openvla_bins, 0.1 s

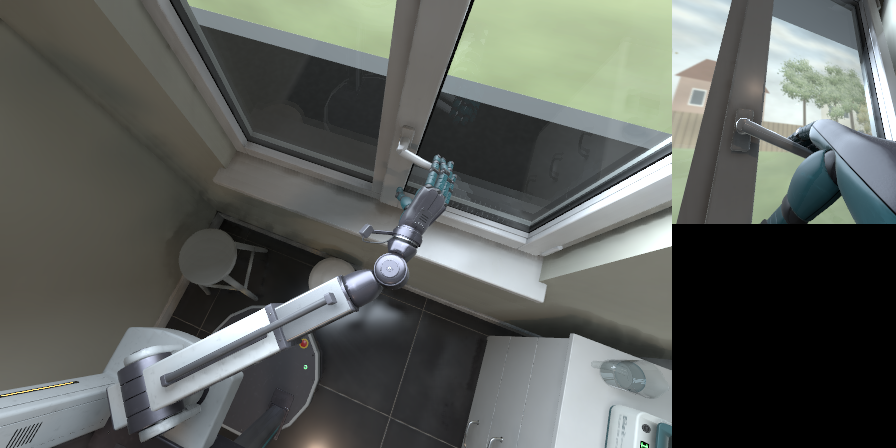R 189 -108 722, 9 -72 69, 60 -52 -61, 93, tips 15 -10 122, 22 107 117, 5 108 122, -10 116 114, -29 107 95. Camera 1965, -5 -32 -95

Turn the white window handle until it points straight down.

123 128 132 134 112 134 236 128 128 128 128 127 128 128 128 128 127 127 129 128 127 128
